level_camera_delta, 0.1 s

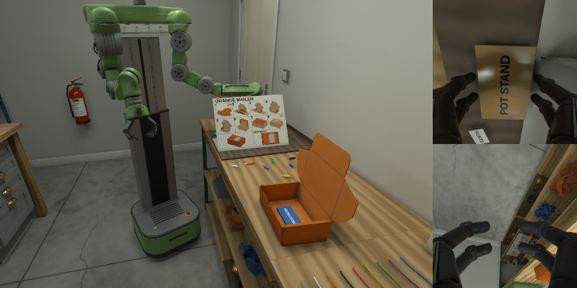R -321 405 939, 14 97 -22, 84 0 54, 39, tips 19 -28 131, 18 28 131, -18 28 131, -18 -28 130. L 236 566 1478, 0 100 0, 22 0 -98, 90, tips 18 53 147, 18 -53 147, -18 -54 146, -18 53 147. Base. Camera 1464, -1 42 91, 100 2 0

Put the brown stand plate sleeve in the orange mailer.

R500500500500500500501t500500500i500501500m500500500r500500500 L500503500500500500501t500500500i500499500m500500500r500500500 B500500500
